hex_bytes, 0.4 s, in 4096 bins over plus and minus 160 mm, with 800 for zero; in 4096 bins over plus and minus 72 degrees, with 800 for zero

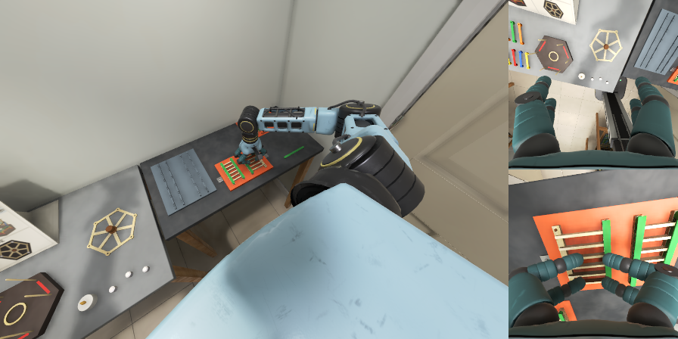R -14 595 441, 0 100 0, -89 0 -45, 21, tips 19 -19 109, 19 18 109, -19 18 109, -19 -18 109. L -520 253 77, 0 100 0, 69 0 73, 112, tips 19 66 131, 19 -66 131, -19 -66 131, -19 66 131. Base. Head -47 57. Camera 1432, 0 84 55, 100 0 0

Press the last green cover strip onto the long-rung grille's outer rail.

80941C7E67FE7FCB31CE28008008008008008008008008008008008007FC8037FE800800800000800800800800800800800800800800800800800800800800800
